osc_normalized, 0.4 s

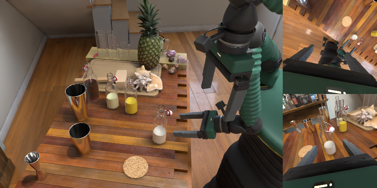R 427 -118 1120, 76 -52 -39, -56 -83 0, 89. L 442 90 1443, 0 0 -100, 0 -100 0, 110. Base. Camera 722 471 1830, -17 -74 -65, -97 23 0

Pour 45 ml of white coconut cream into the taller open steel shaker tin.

[0.192, -0.090, -0.092, 0.000, 0.000, 0.000, -0.62, 0.000, 0.000, 0.000, 0.000, 0.000, 0.000, -1.00, 0.000, 0.000, 0.000]
